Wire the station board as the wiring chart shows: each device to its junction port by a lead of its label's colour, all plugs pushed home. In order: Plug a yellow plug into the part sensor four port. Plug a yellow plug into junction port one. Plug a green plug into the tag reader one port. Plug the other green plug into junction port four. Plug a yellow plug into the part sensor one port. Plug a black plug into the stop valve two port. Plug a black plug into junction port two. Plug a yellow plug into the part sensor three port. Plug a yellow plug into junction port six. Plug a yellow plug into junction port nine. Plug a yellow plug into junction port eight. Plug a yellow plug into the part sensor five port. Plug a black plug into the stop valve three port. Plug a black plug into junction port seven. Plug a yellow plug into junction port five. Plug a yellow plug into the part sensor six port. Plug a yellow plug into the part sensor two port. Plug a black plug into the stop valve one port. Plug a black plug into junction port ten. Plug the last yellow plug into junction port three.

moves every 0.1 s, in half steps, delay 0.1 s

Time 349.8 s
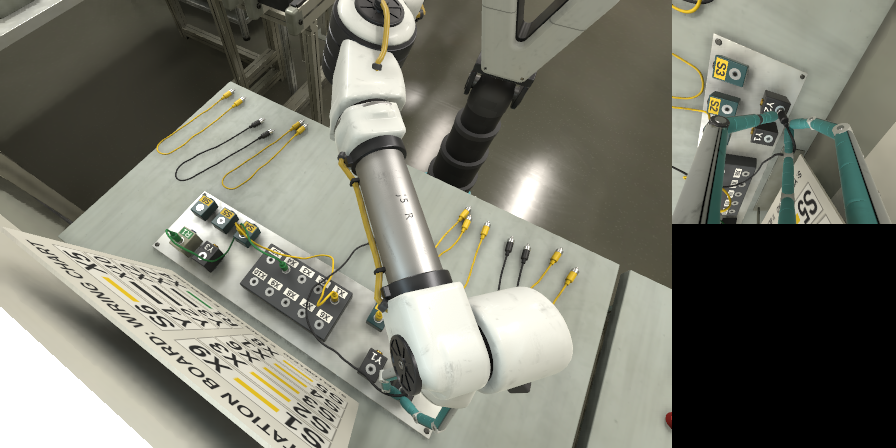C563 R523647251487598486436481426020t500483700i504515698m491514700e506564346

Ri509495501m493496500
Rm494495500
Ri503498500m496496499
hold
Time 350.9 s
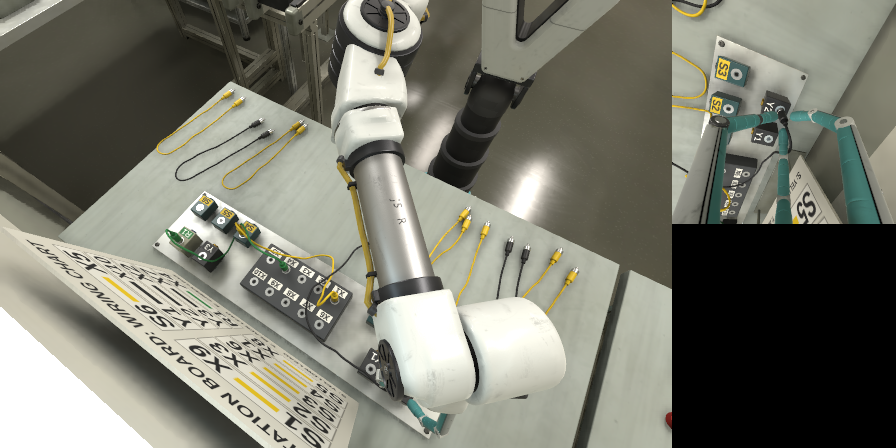C563 R522647251489599488435484425022t500483700i515509699m485508699e507565346

R500496502
hold
R502496502
hold
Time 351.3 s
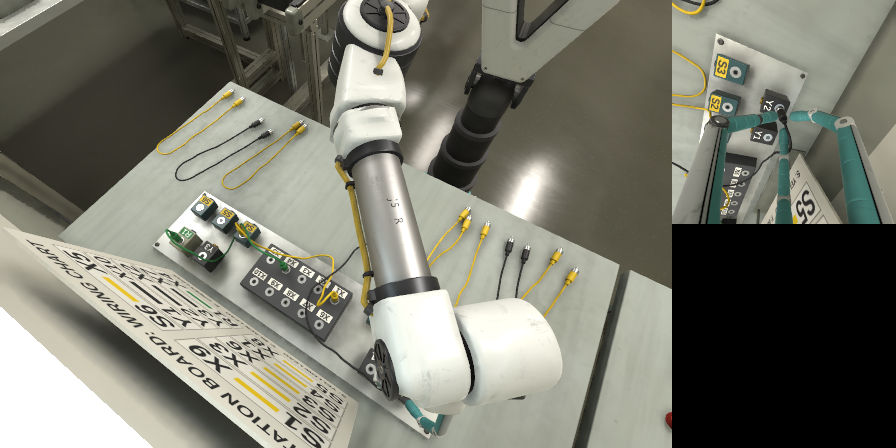C563 R522647251489599488435484425022t500483700i515509699m485508699e507565346

hold
Rt500503500i498498500m502499500
Rt500505500i496497500m504498500
Rt500505500m504498500
Rt500505500i496498500m504498500
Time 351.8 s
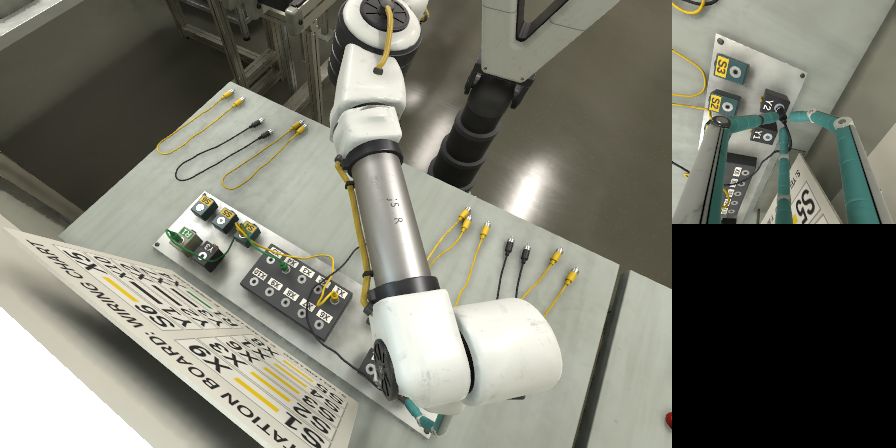C563 R522647251489599488435484425016t500486700i513507699m487507699e507565346

Rt500505500i496498500m504498500
Rt500505500i496498500m504498500
Rt500500499i495497500m504498500
Rt500499499i500500499m504498500
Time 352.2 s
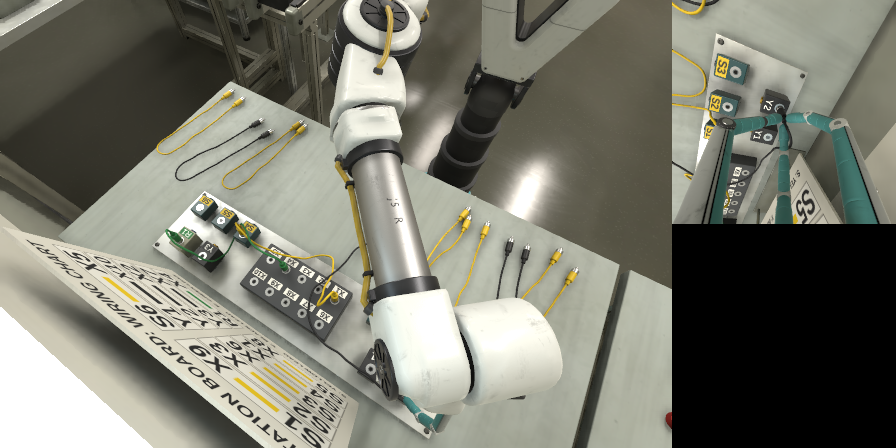C563 R522647251489599488435484425007t500490700i509505700m492505699e507565346

Rt500502499i498499499m501500500
R506500503t500509498i491495496m508496497
R508500503t500514496i484491494m513492494
R510500505t500513495i484490493m514492493
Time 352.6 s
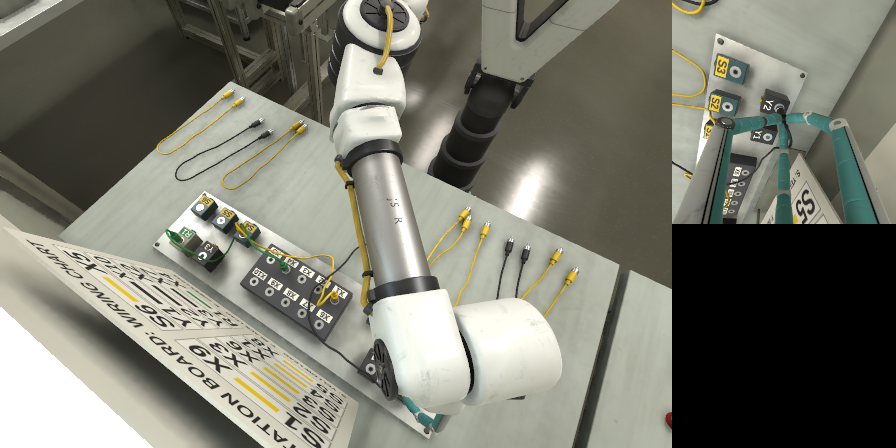C563 R522647251489599488435484425005t500490699i508505700m494504700e507565346

R510500505
hold
R506500505
R504502502
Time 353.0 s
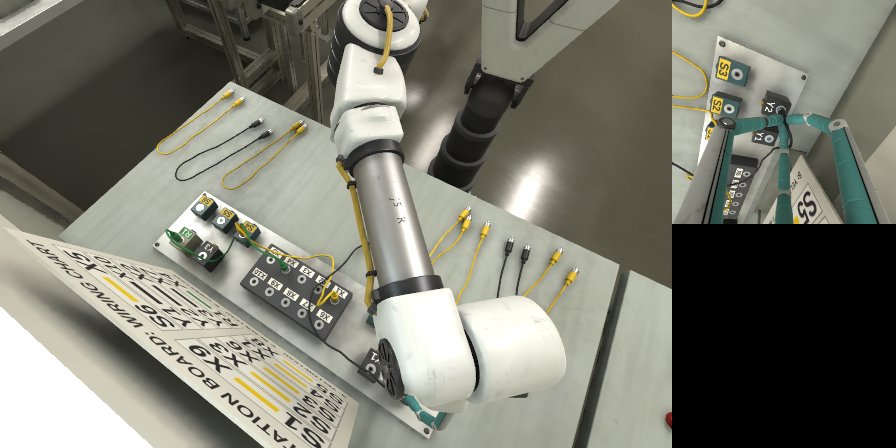C563 R523647251489599488435484425003t500492699i507506699m495503699e507565346

R504504502
R502506502t500513495i483488492m515491493
R502508502t500515495i481487491m517490492
R502508500t500516494i479486490m519489491
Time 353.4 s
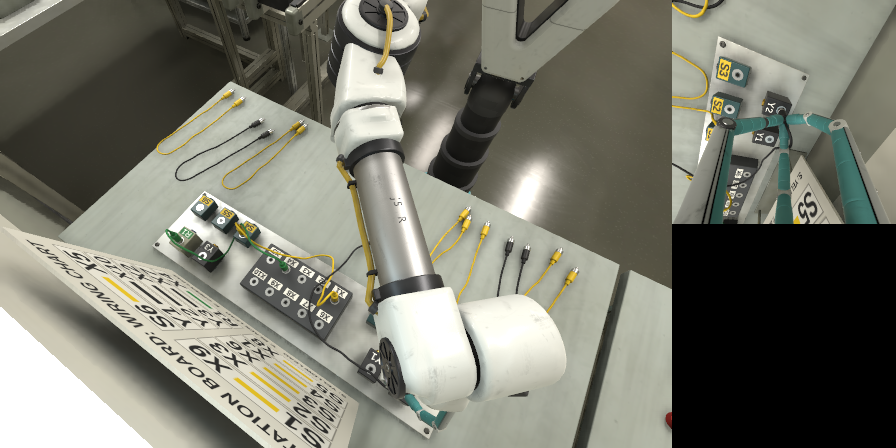C563 R523647251489599488435484425002t500493698i507506699m495503699e507565346

R502510500
R502512502
R502512502
R502512502
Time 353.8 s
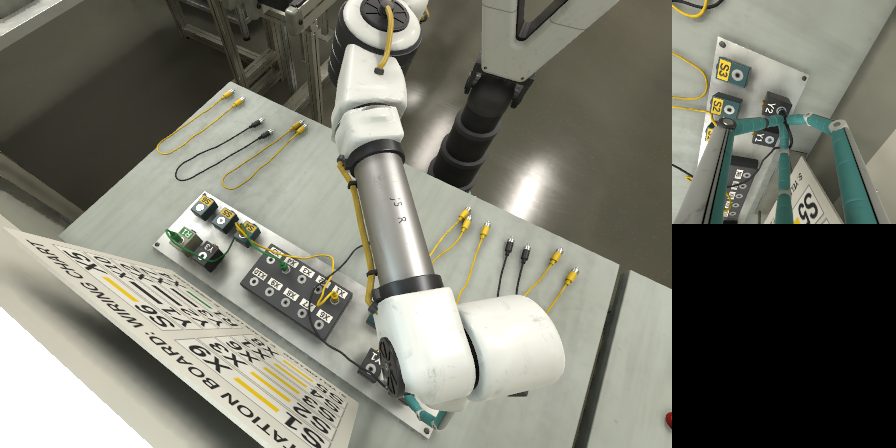C563 R523648251489599488435484426002t500493698i507507699m495503699e507565346

hold
R502512500
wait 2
R502504500
R502500500
R502496498
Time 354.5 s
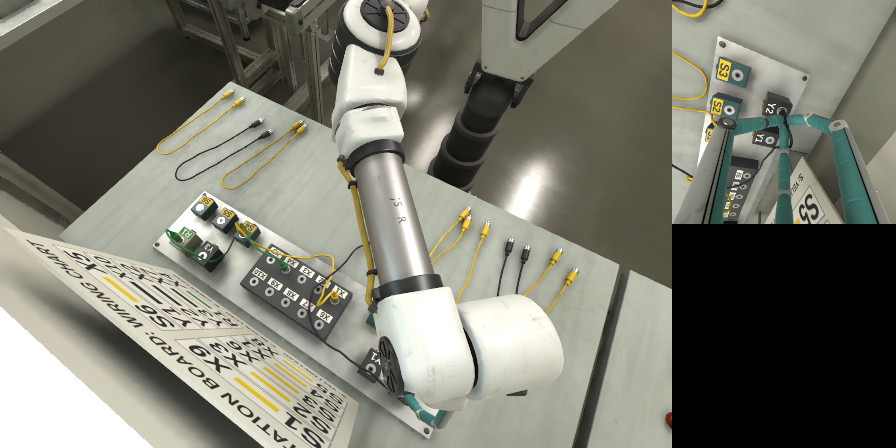C563 R523648251489599488435484426002t500493698i507507699m495503699e507566346

R502492498
R502490498
R504488500
hold
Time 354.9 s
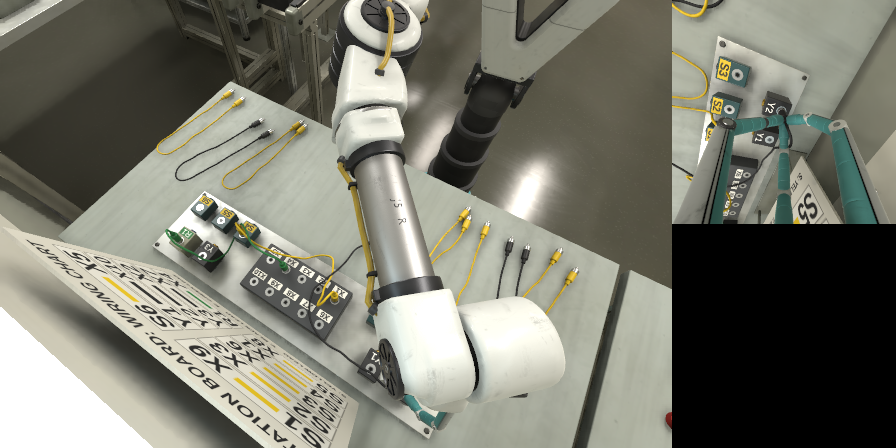C563 R523647251489599488435484425002t500493698i507506699m495503699e508565345

hold
hold
Rt500497499i505503500m496502499
Ri504503499
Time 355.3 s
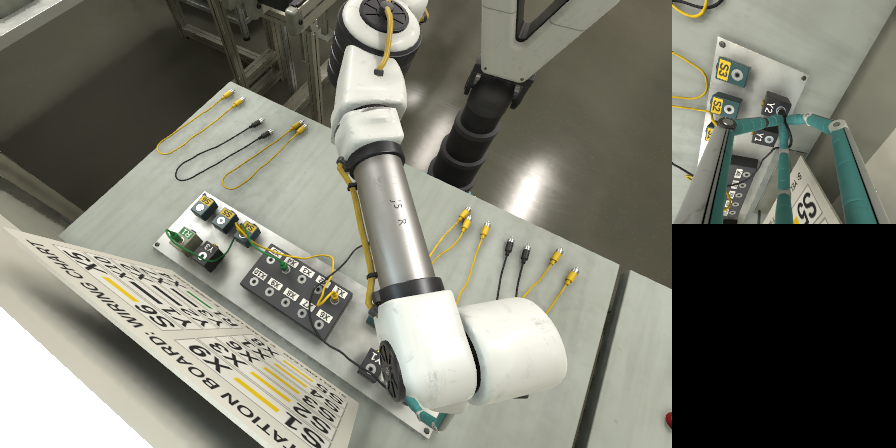C563 R523647251489599488435484425002t500493699i507506700m495503699e507565346

Rt500497499m496503499
R502498502t500496499i504502500m495504500
Rt500493501i502500501m494504502
Rt500491502i502499501m496503502
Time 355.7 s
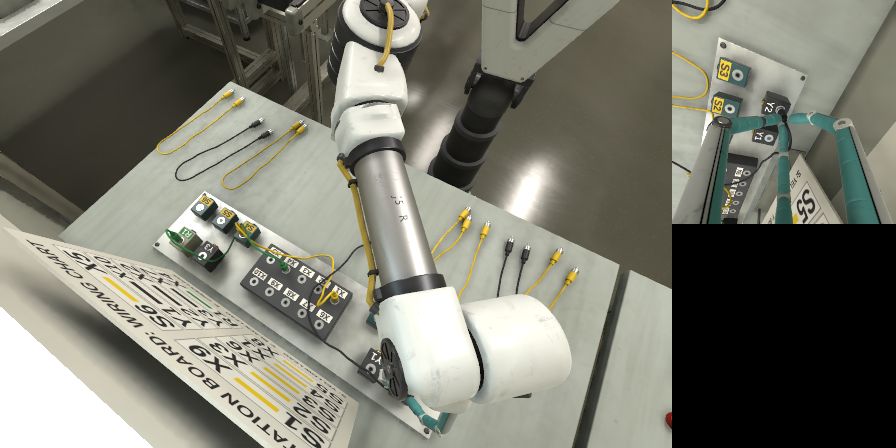C563 R523646251489599488435484425012t500489697i511509699m491505697e507565346

Rt500492502
hold
hold
hold
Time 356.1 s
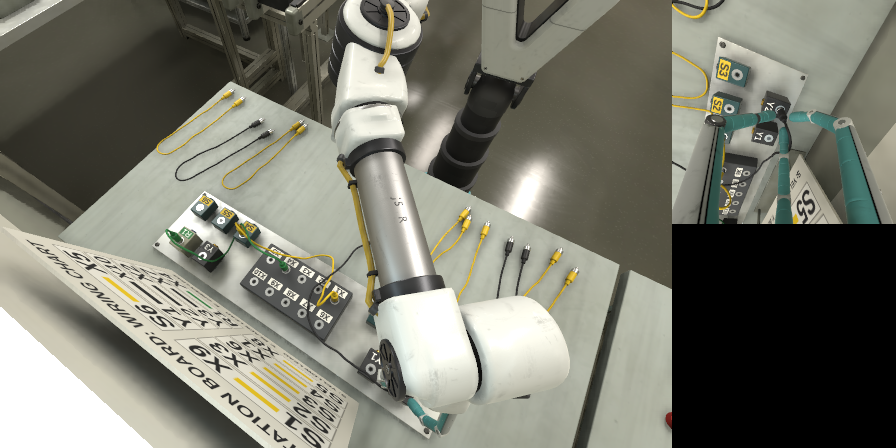C563 R523646251489599488435484425022t500478699i513508700m487508699e507565346

R504482504
R501460508
R496428520
R491406533502502496500
R483406553509508487500
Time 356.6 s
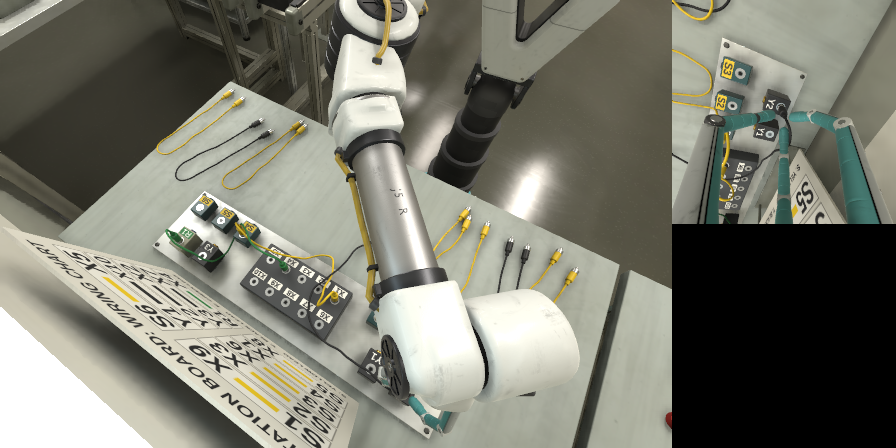C563 R522641252489599488435484425022t500478699i513508700m487508699e506562346

R473420570517512476500
R465450583523516468500
R463470591526516464500
R464492599526518464500
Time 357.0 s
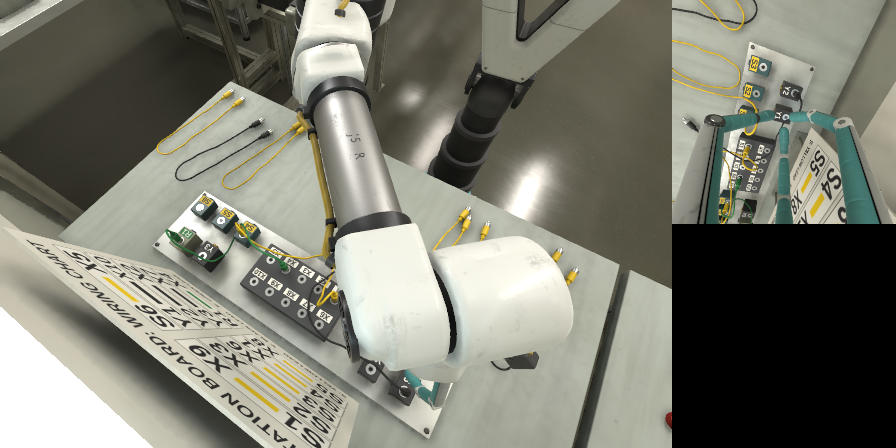C563 R519628262500600495430496429022t500478699i513508700m487508699e495556352

R464506601526518464500
R464520601526518464500
R466532599526516464500
R470542599526516464500
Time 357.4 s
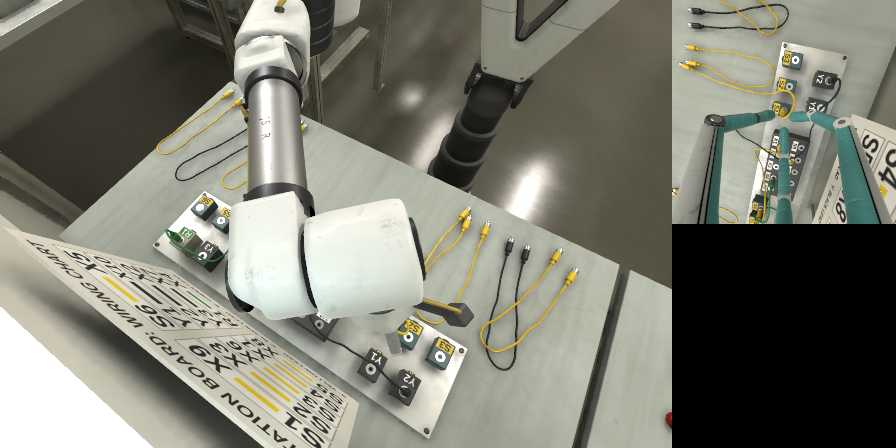C563 R513628280520598509425521437022t500478699i513508700m487508699e482561362

R474550598526516464500
R478556594526518464500
R481562587526518464500
R486568583526516466500e469568551
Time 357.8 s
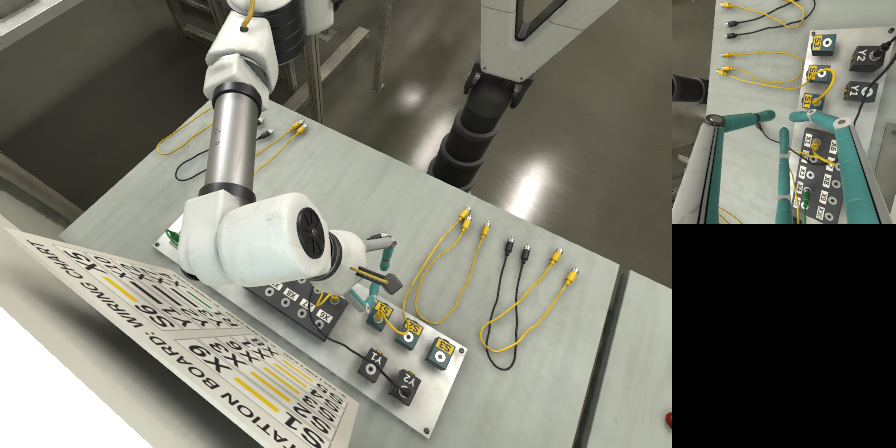C563 R510635297541589519426545450022t500478699i513508700m487508699e471571372

R490572579526516466500e475570548
R494578576526516466500e481574546
R499582572524518466500e490578543
R502576561521514470500e496572536
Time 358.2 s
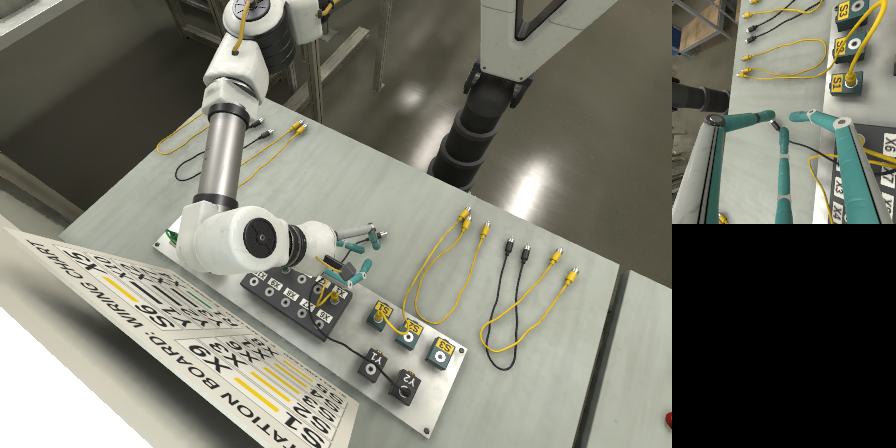C563 R508647311560575526433566465022t500478699i513508700m487508699e465583381

R505564549516512478500e501558526
R509550533509506487500
R508536521
R507524513
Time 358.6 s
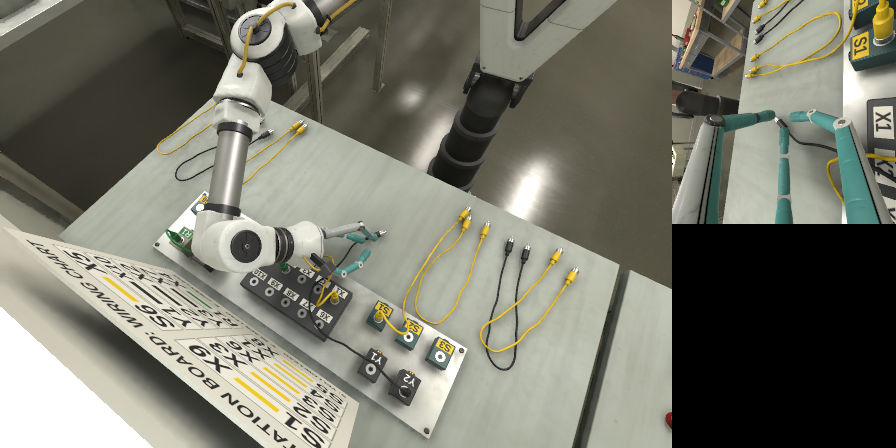C563 R509658320573562529442578477022t500478699i513508700m487508699e465593387

R505514509
R504506504
hold
hold
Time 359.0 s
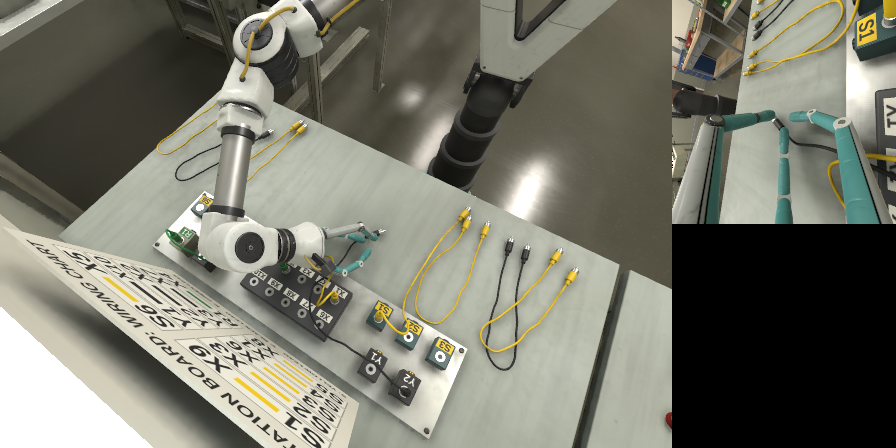C563 R510661322573562529442579478022t500478699i513508700m487508699e465595388

hold
hold
hold
hold
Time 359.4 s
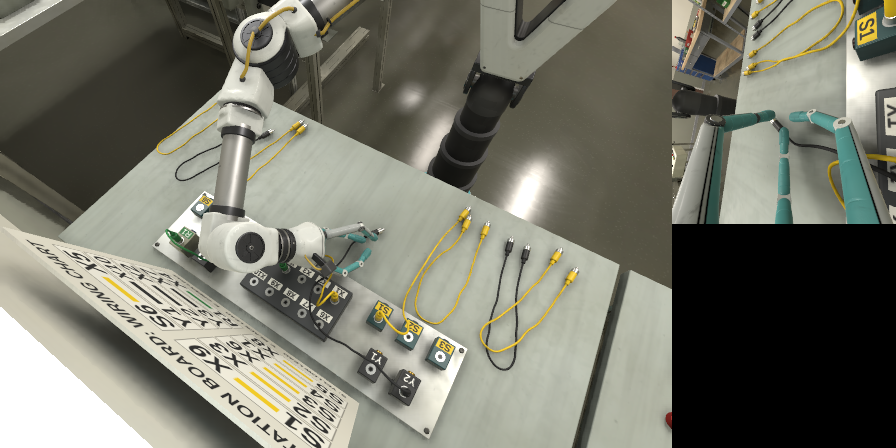C563 R510662322573562529442579478022t500478699i513508700m487508699e465595388

hold
hold
hold
hold
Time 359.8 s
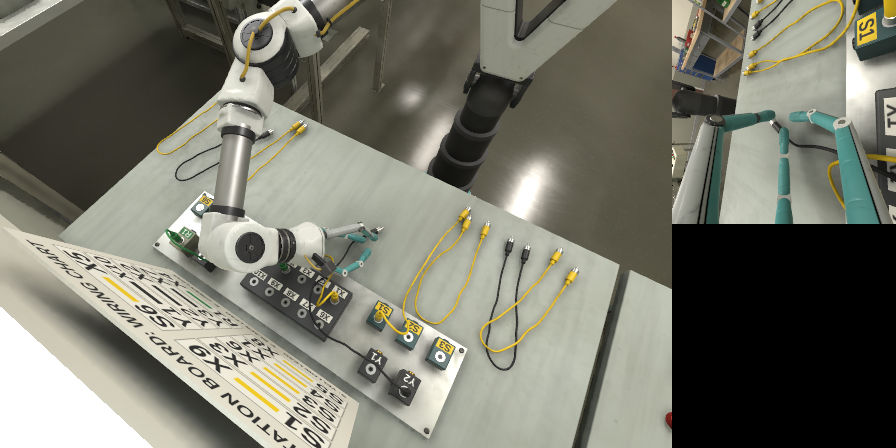C563 R510662322573562529442579478022t500478699i513508700m487508699e465595388

R504498502
hold
hold
hold
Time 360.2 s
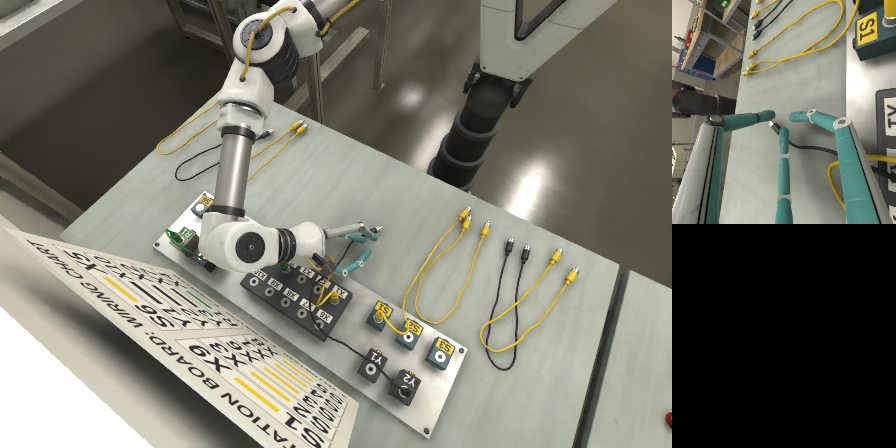C563 R510662322573562529442579478022t500478699i513508700m487508699e465595388

hold
hold
hold
hold
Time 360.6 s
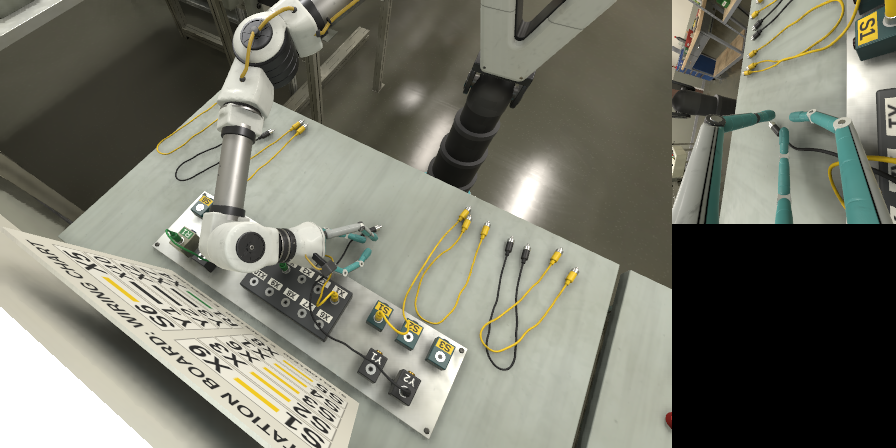C563 R510662322573562529442579478022t500478699i513508700m487508699e465595388

hold
hold
hold
hold
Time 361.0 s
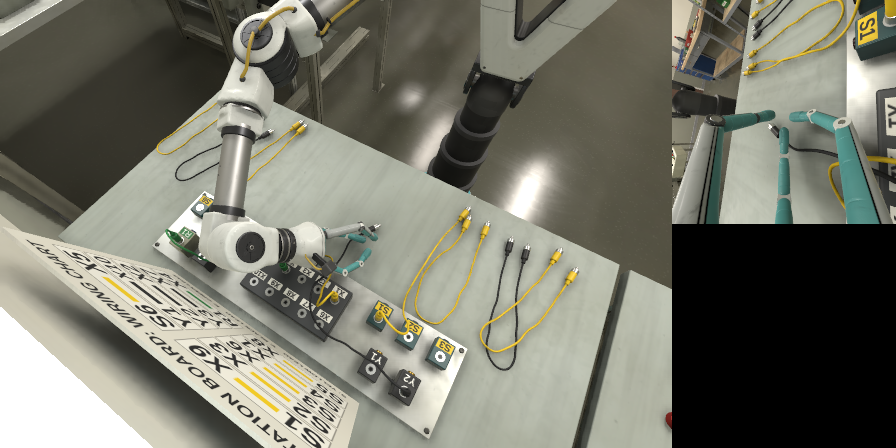C563 R510662322573562529442579478022t500478699i513508700m487508699e465595388

hold
hold
hold
hold
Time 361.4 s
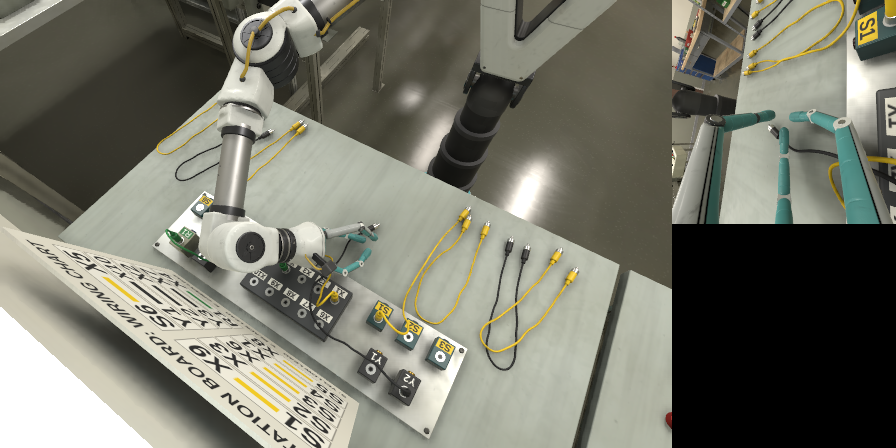C563 R510662322573562529442579478022t500478699i513508700m487508699e465595388

hold
hold
hold
hold
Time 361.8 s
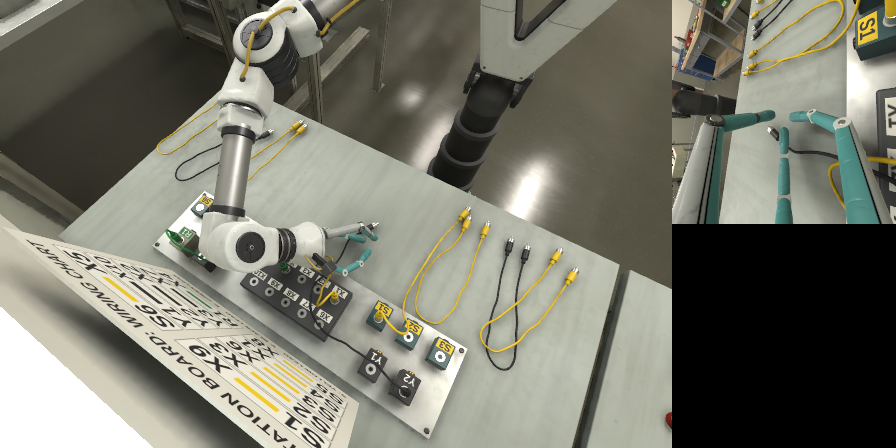C563 R510662322573562529442579478022t500478699i513508700m487508699e465595388

hold
hold
hold
hold
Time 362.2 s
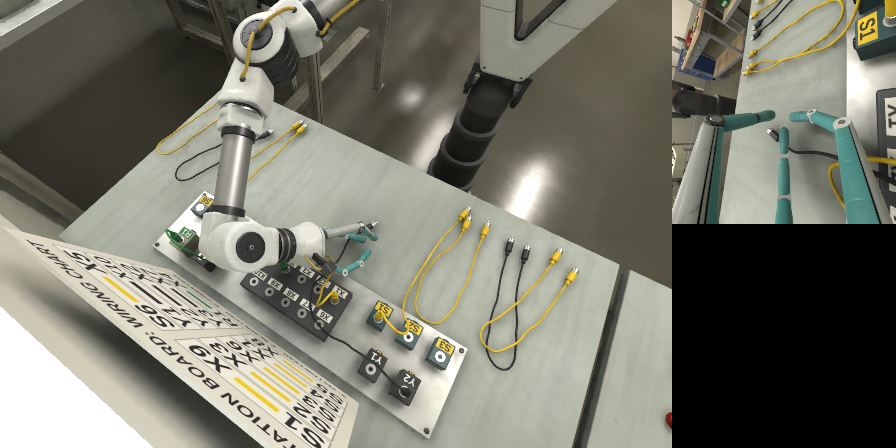C563 R510662322573562529442579478022t500478699i513508700m487508699e465595388

hold
hold
hold
hold
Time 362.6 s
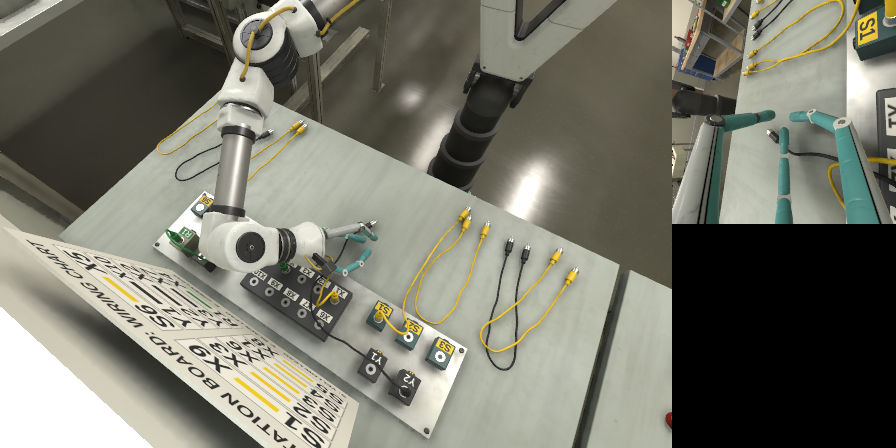C563 R510662322573562529442579478022t500478699i513508700m487508699e465595388

hold
hold
hold
hold
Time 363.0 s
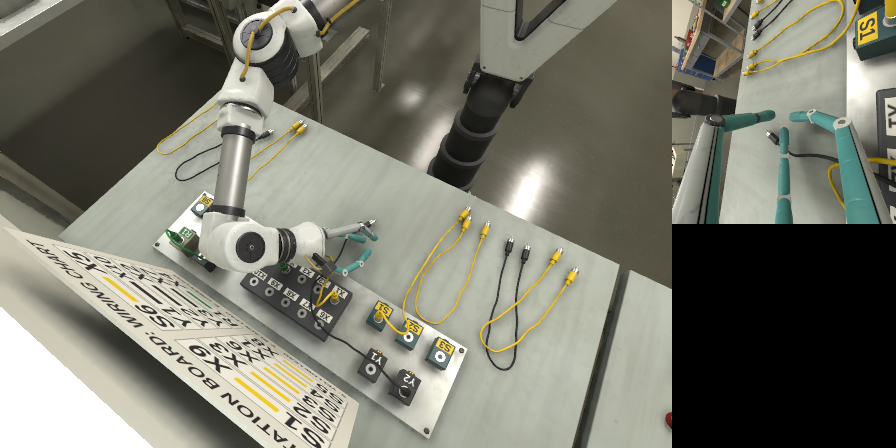C563 R510662322573562529442579478022t500478699i513508700m487508699e465595388

hold
hold
hold
hold
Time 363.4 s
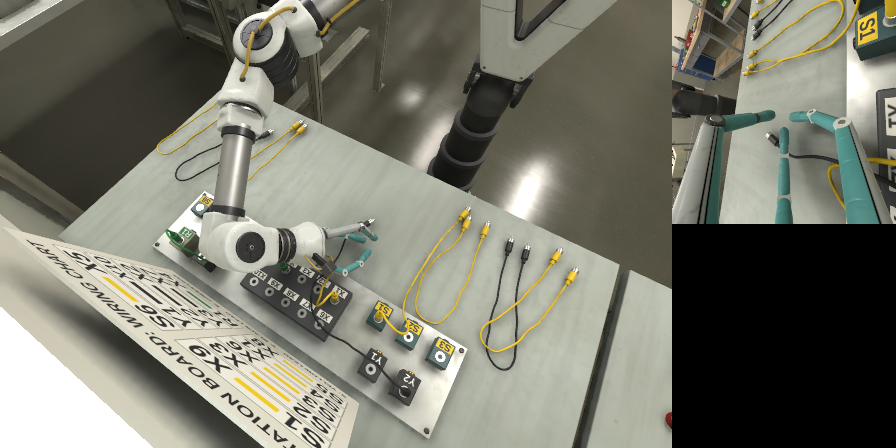C563 R510662322573562529442579478022t500478699i513508700m487508699e465595388

hold
hold
hold
hold
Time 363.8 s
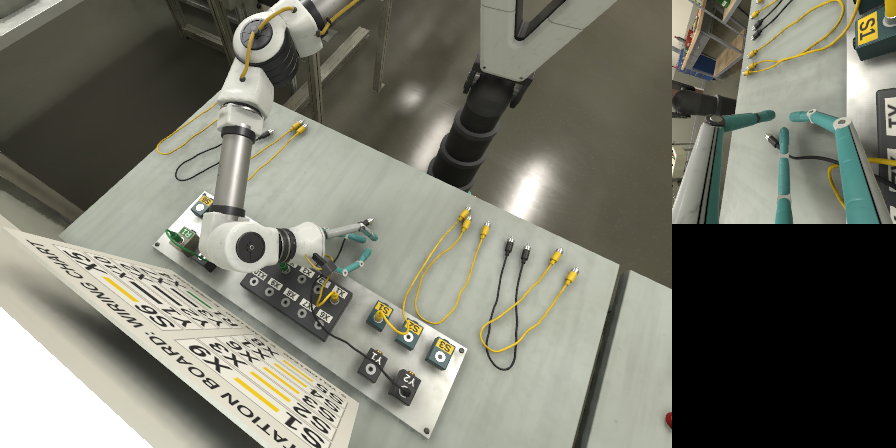C563 R510662322573562529442579478022t500478699i513508700m487508699e465595388

hold
hold
hold
hold
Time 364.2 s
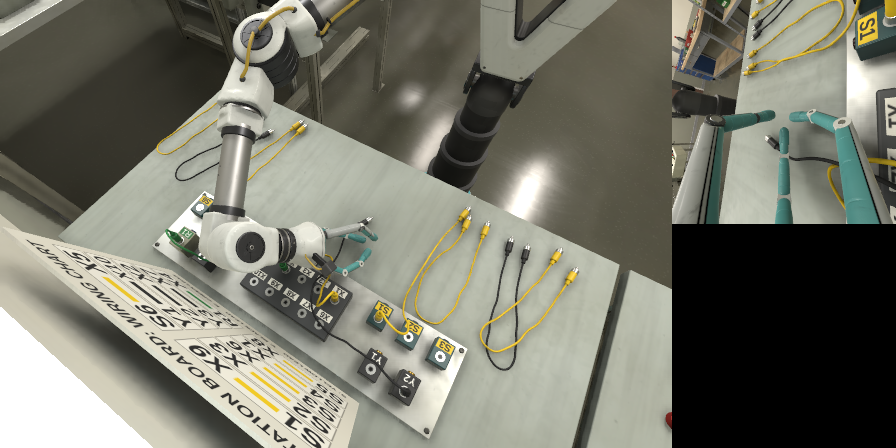C563 R510662322573562529442579478022t500478699i513508700m487508699e465595388

hold
hold
hold
hold
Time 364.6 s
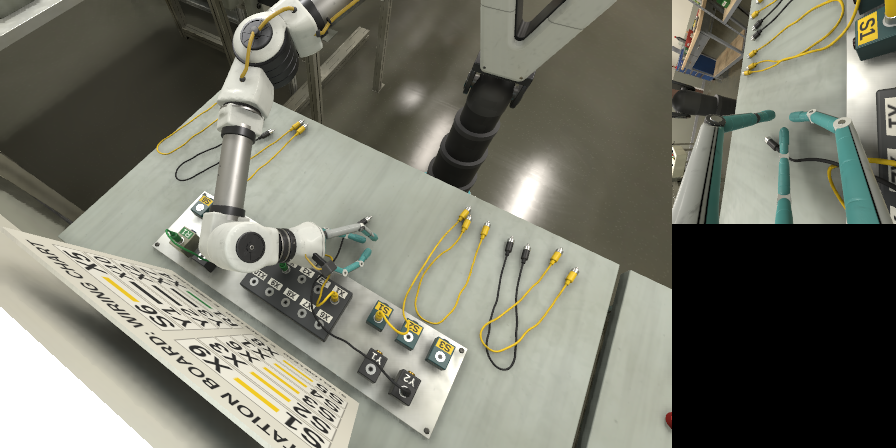C563 R510662322573562529442579478022t500478699i513508700m487508699e465595388

hold
hold
hold
hold
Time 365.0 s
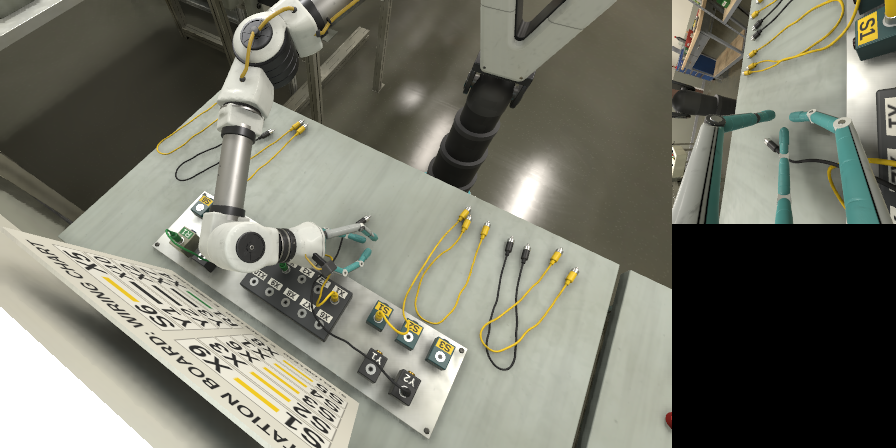C563 R510662322573562529442579478022t500478699i513508700m487508699e465595388

hold
hold
hold
hold
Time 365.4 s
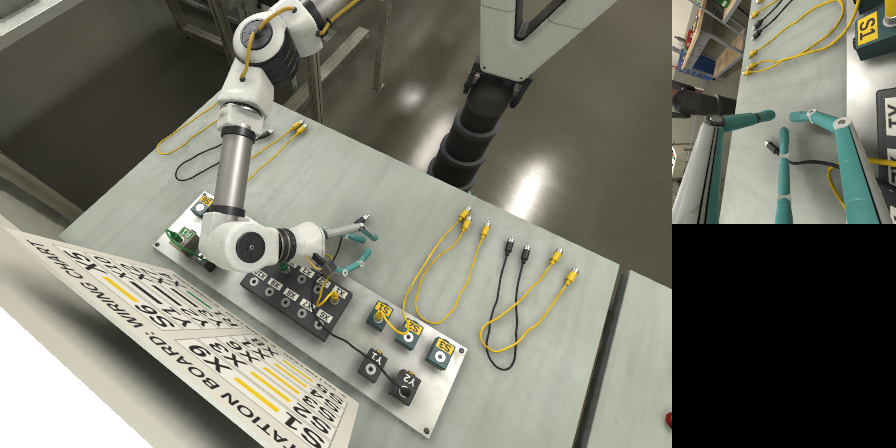C563 R510662322573562529442579478022t500478699i513508700m487508699e465595388

hold
hold
hold
hold
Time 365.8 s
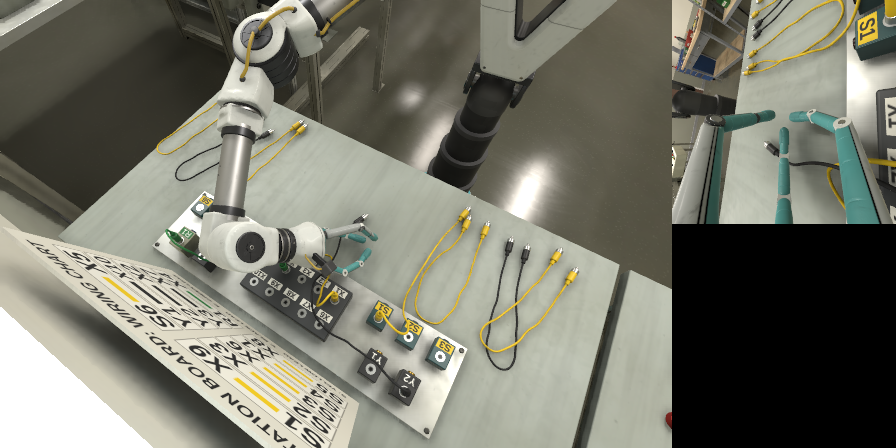C563 R510662322573562529442579478022t500478699i513508700m487508699e465595388

hold
hold
hold
hold
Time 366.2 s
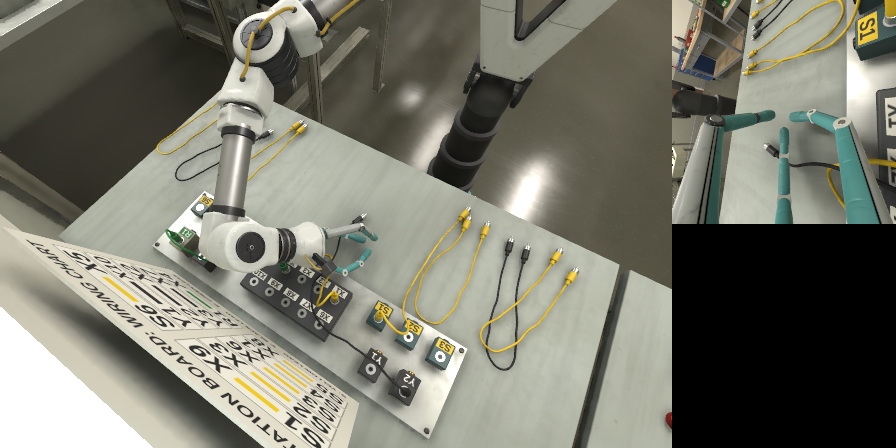C563 R510662322573562529442579478022t500478699i513508700m487508699e465595388

hold
hold
hold
hold
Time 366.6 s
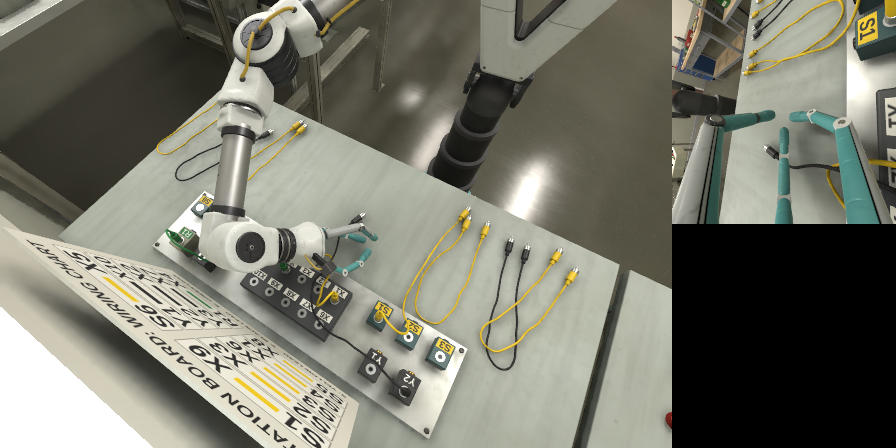C563 R510662322573562529442579478022t500478699i513508700m487508699e465595388

hold
hold
hold
hold
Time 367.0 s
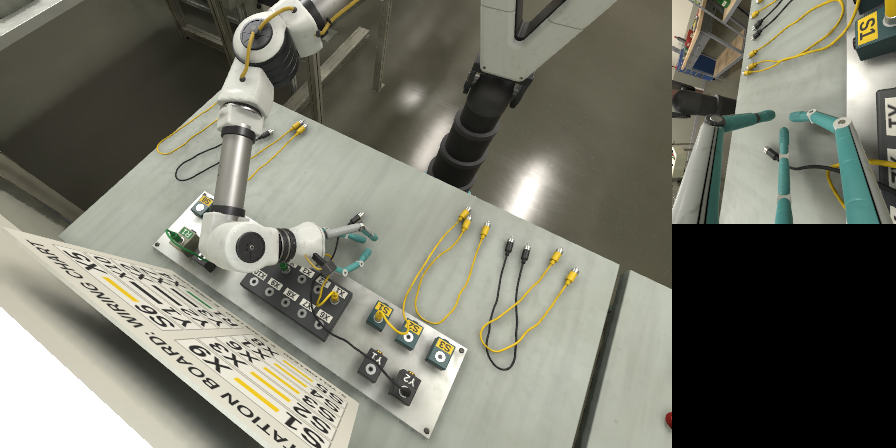C563 R510662322573562529442579478022t500478699i513508700m487508699e465595388

hold
hold
hold
hold
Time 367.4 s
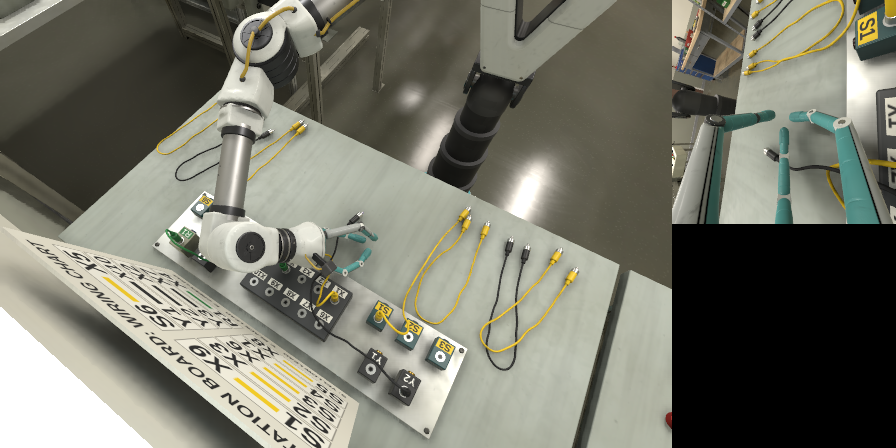C563 R510662322573562529442579478022t500478699i513508700m487508699e465595388

hold
hold
hold
hold
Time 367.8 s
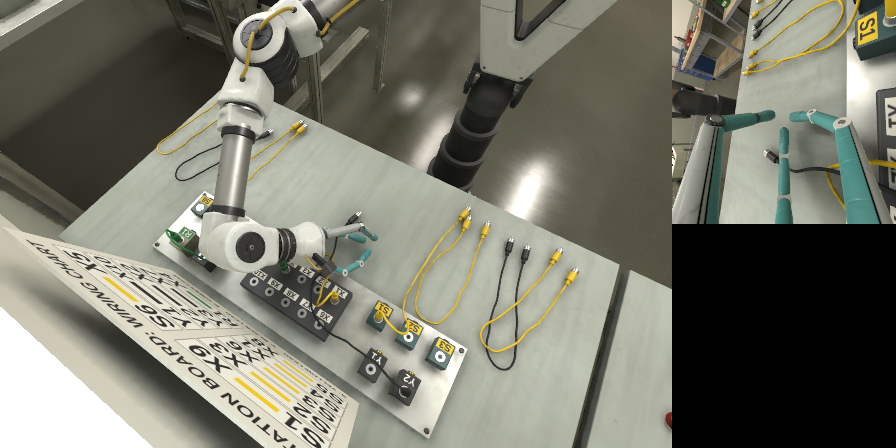C563 R510662322573562529442579478022t500478699i513508700m487508699e465595388

hold
hold
hold
hold
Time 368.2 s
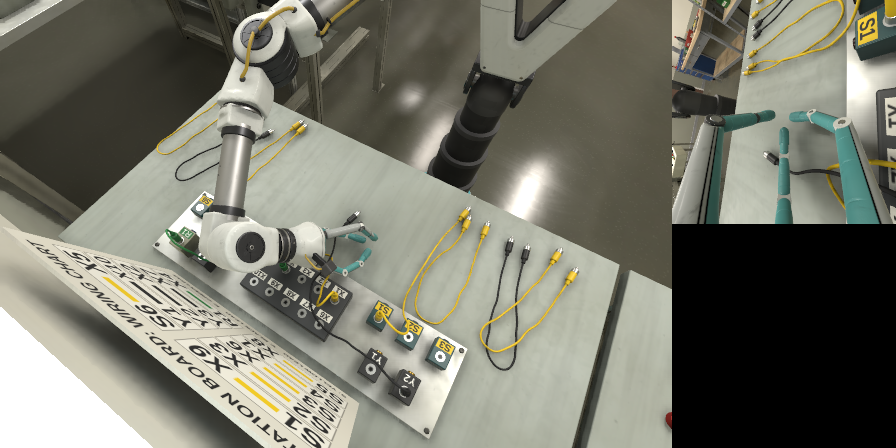C563 R510662322573562529442579478022t500478699i513508700m487508699e465595388

hold
hold
hold
hold
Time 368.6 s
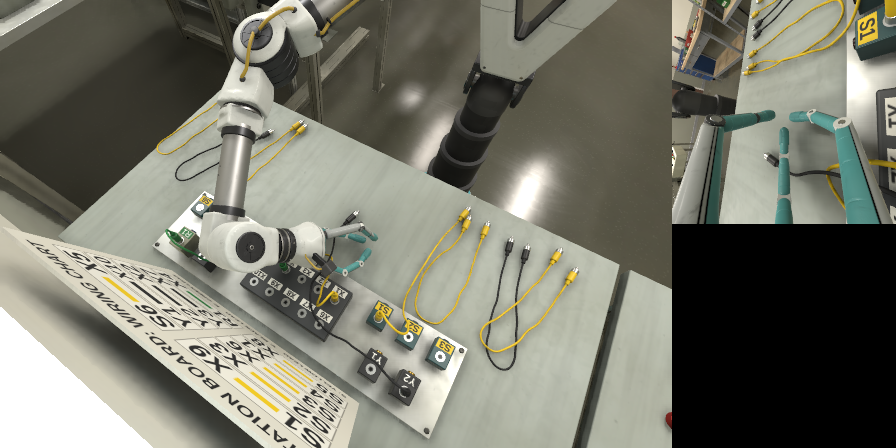C563 R510662322573562529442579478022t500478699i513508700m487508699e465595388

hold
hold
hold
hold
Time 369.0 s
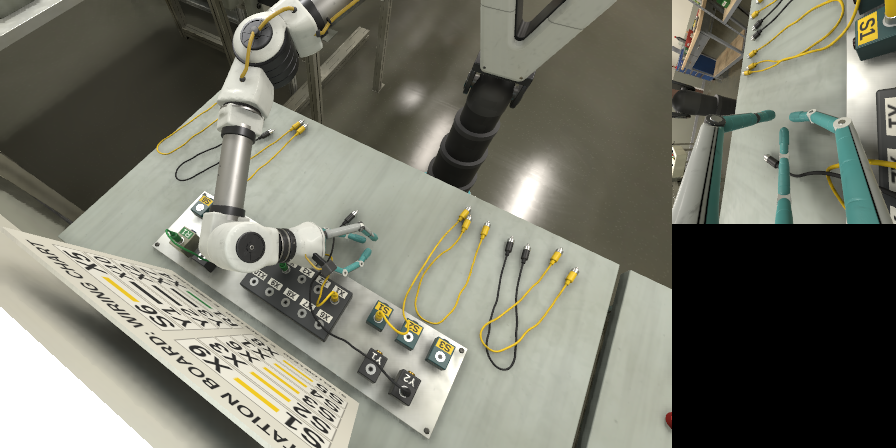C563 R510662322573562529442579478022t500478699i513508700m487508699e465595388

hold
hold
hold
hold
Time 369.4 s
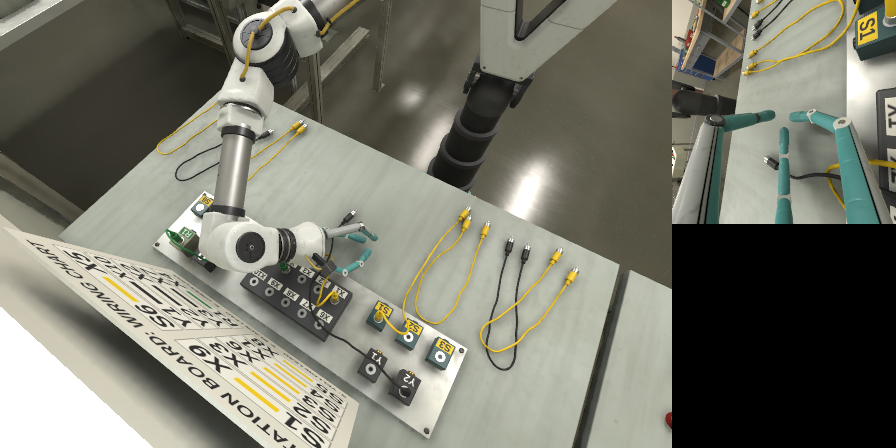C563 R510662322573562529442579478022t500478699i513508700m487508699e465595388

hold
hold
hold
hold
